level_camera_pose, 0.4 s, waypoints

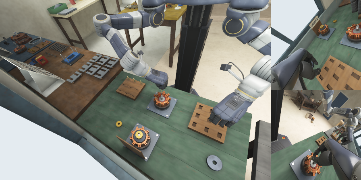R 53 514 423, 9 100 0, 99 -9 -14, 0, tips 16 40 125, 17 53 126, 7 45 65, -10 42 57, -22 42 52. L 246 509 221, 0 100 0, 84 0 54, 5, tips 15 -33 124, 16 -61 125, 7 -44 74, -10 -40 66, -22 -39 60. Base. Camera 1441, -13 77 63, 99 17 0
R513629356509600500599491486000t500500500i500500500m500500500r500500500l500500500 L561627305500600500584500554005t500500500i500500500m500500500r500500500l500500500 B500500500

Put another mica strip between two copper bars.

R513629356509600499598491485000t501508498i501491497 L561627305500600500584500554004
